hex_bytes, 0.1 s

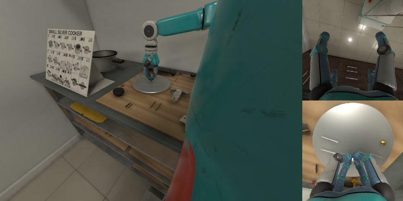R 1 243 517, 1 100 0, -58 1 81, 2, tips 0 -7 123, 8 0 123, 0 9 123, -8 0 123. L -343 137 -231, 0 100 0, 87 0 50, 126, tips 0 73 123, 73 0 123, 0 -73 123, -73 0 123. Base. Head -60 38. Camera 296, 0 62 79, 100 0 0

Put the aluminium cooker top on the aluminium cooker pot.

7FB7FE7EA800800800FFF800800800800800800800800800800800800800800800800800800000800800800800800800800800800800800800803800802800800
